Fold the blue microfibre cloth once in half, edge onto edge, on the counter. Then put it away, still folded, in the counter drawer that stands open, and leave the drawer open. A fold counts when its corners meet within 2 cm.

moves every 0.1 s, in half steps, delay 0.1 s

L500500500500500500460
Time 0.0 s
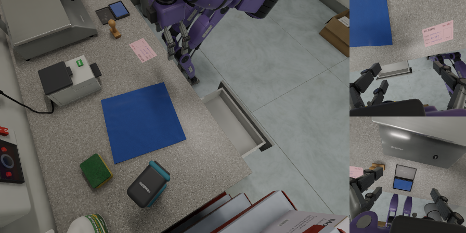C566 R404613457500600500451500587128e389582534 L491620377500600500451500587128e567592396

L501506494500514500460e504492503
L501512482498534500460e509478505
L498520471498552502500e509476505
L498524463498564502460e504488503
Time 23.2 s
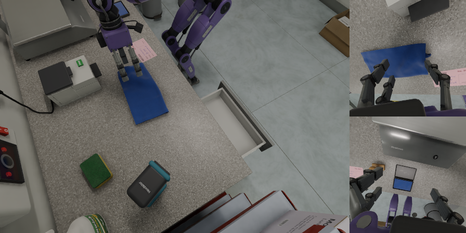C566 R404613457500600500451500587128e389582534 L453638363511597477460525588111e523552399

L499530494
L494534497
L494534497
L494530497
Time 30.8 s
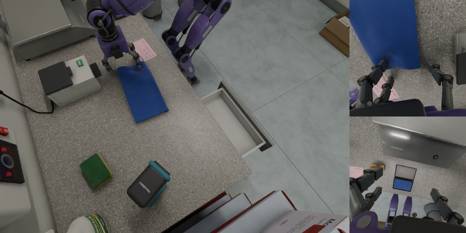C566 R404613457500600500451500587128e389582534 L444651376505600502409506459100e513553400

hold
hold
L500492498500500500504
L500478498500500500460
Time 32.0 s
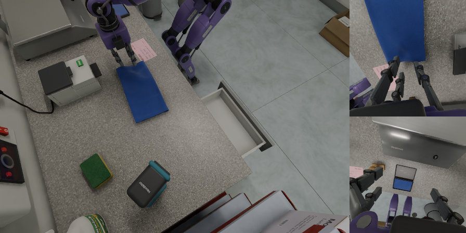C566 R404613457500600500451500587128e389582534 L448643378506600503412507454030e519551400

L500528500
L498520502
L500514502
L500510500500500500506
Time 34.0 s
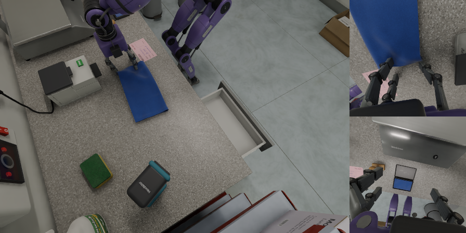C566 R404613457500600500451500587128e389582534 L443651377507600503411508454072e511553401

L500488498
L504472501500500500497
L505454505500500500490
L508442503500500502468
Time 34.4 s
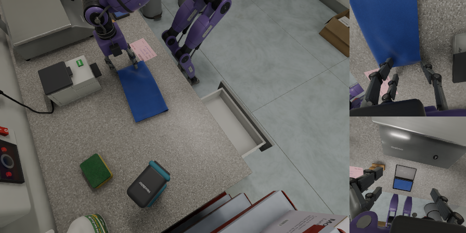C566 R404613457500600500451500587128e389582534 L444646377507600503411507454072e514551401

L510442500
L512456498
L510472498
L507488497
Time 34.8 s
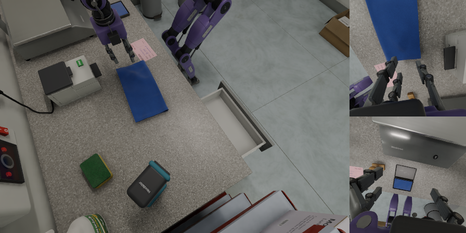C566 R404613457500600500451500587128e389582534 L446635377506600503411506454040e520549401

hold
hold
hold
L502504500500530498500
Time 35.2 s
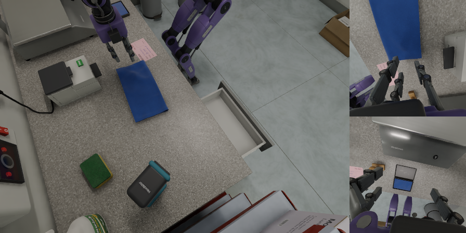C566 R404613457500600500451500587128e389582534 L447634377506600503411507454040e520549401

L504510503499562496500
L506516503499582494500
L506516503499594494500
L508516501499598494500
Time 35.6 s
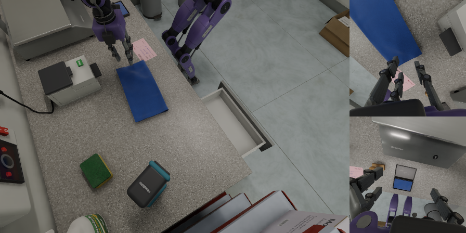C566 R404613457500600500451500587128e389582534 L448637377510599497401511512040e519550400

L510516502499598496500
L510516503499598496500
L510516503499594496500
L508514503499578496500
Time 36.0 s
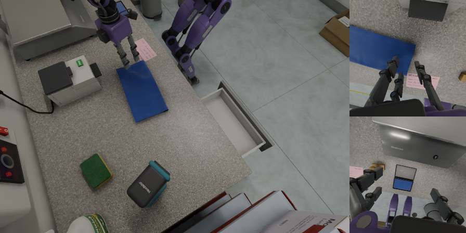C566 R404613457500600500451500587128e389582534 L450641378508599488436514576040e523552399

L506514503499556496500
L502526502498530498500e503512494
L502540500500510500500
L502538500
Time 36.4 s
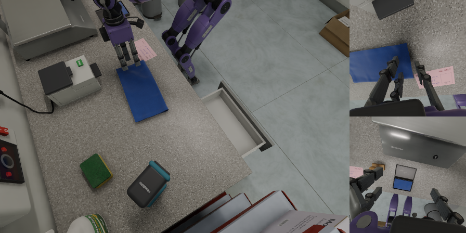C566 R404613457500600500451500587128e389582534 L450646378506599485459516590040e524554398

L502524500500498500493
L500510500
L498502500500500500487
hold
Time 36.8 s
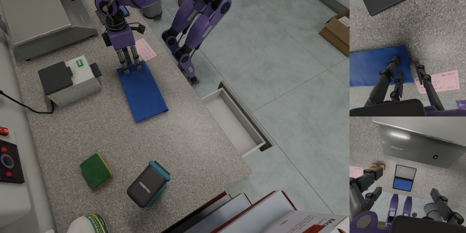C566 R404613457500600500451500587128e389582534 L450649378507599485459516590040e523554398

L500504502500500500480
L502504502
L502502502500500500490
L502504500502500500490
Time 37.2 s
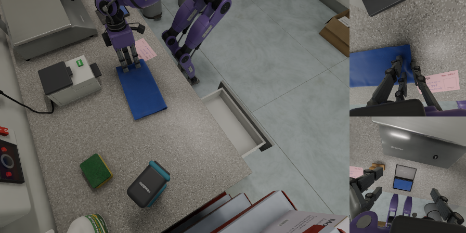C566 R404613457500600500451500587128e389582534 L450649378507599485459516590013e523554398

L500504500502500500493
L500504500500500500497
L498506500500500500495
hold
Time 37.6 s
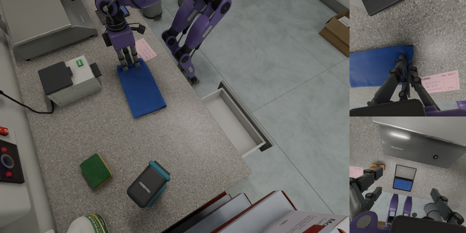C566 R404613457500600500451500587128e389582534 L450650378506599485459516590005e523554398

hold
hold
L500498500
L500476498
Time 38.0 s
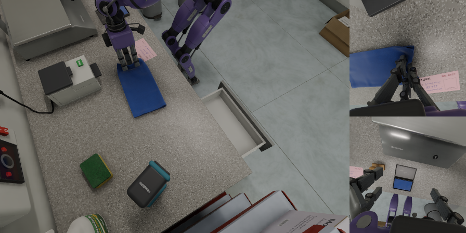C566 R404613457500600500451500587128e389582534 L450649378506599485459516590000e523554398

L503454494
L503448494
L505456495
L503474496
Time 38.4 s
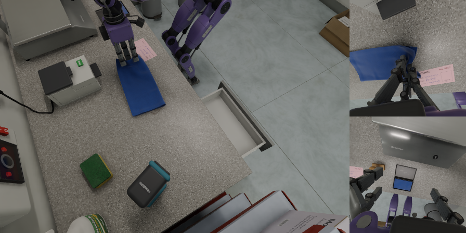C566 R404613457500600500451500587128e389582534 L451639377506599485459516590000e527553398

hold
hold
hold
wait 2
L514474490
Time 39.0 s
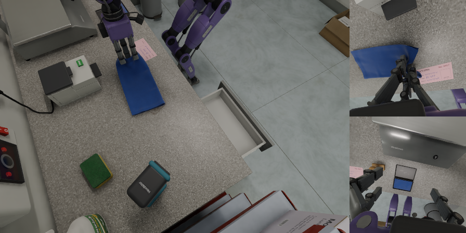C566 R404613457500600500451500587128e389582534 L451638377506599485459516590000e527553398

L530444478498498498500
L541428472496498497500
L547422469
L552418462496498497500
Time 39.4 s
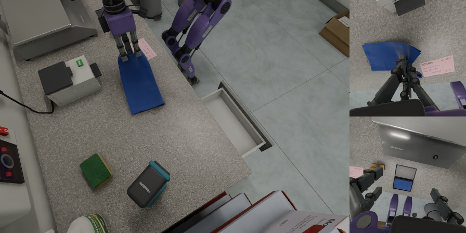C566 R404613457500600500451500587128e389582534 L458626372507598484459518589000e537555397

L555416456494498497500
L563416461496498497500
L572418467497498495500
L582424470495498495500
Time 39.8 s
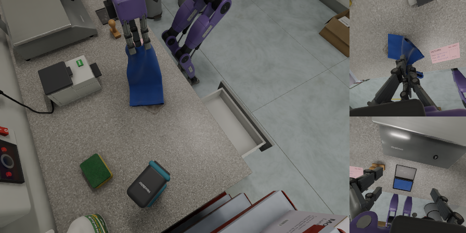C566 R404613457500600500451500587128e389582534 L471607363508598481458520588000e548561396

L581432476495496495500
L559456485
L534480491
L519490495497500495500e510502503
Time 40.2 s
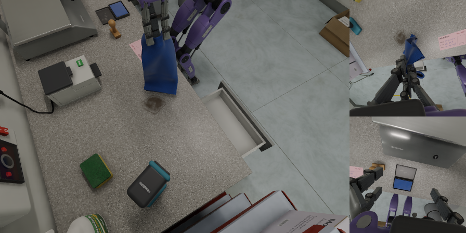C566 R404613457500600500451500587128e389582534 L486595359509597479456523587000e554569395

L517490497e511494506
L519490497e511490508
L519488495e513488508
L521488495498498498500e513488508
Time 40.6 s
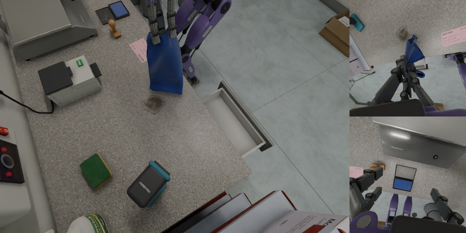C566 R404613457500600500451500587128e389582534 L490593358511597478457525587000e557567396

L519488495e513488508
L519490495e513494506
L519490495e511492506
L519488495e515490508
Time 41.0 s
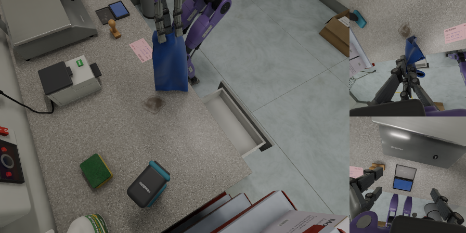C566 R404613457500600500451500587128e389582534 L494591357512597477456526586000e560565398

L542484492498498500500e528490512
L575474485496496497500e553486524
L604474484e571488535
L620482484498498500500
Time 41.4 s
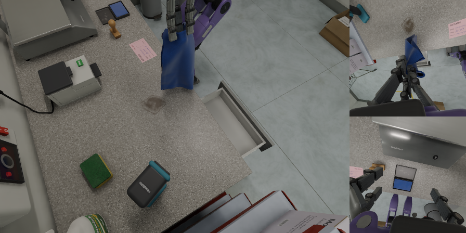C566 R404613457500600500451500587128e389582534 L507586354513596476455527585000e570562403

L624492483498498500500
L621504478500496498500e571518539
L615518473
L610532470500498500500
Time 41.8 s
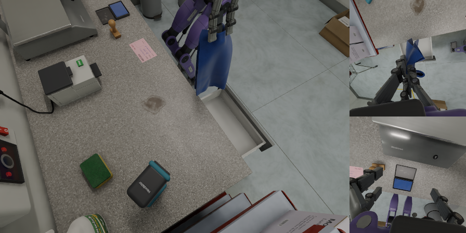C566 R404613457500600500451500587128e389582534 L534586350513596476454528584000e586565412

L600546467500498500500
L588558465
L573576461
L557596456e525518520
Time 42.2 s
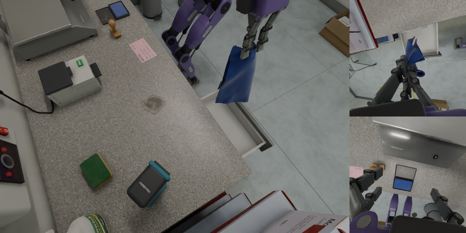C566 R404613457500600500451500587128e389582534 L555597343513596476453527584000e596570419

L550604451e515536506
L549604447e505550493
L543604444e496540485
L537606445e494528489
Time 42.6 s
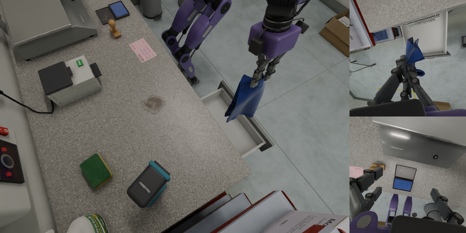C566 R404613457500600500451500587128e389582534 L567620332513596477453527584000e597578419

L528604450
L521602457
L518602462
L515604468
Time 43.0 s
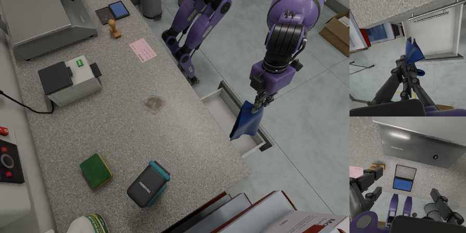C566 R404613457500600500451500587128e389582534 L574644321514596477453527584000e594585414

L512602474
L510598475e480532483
L510592477
L507588481
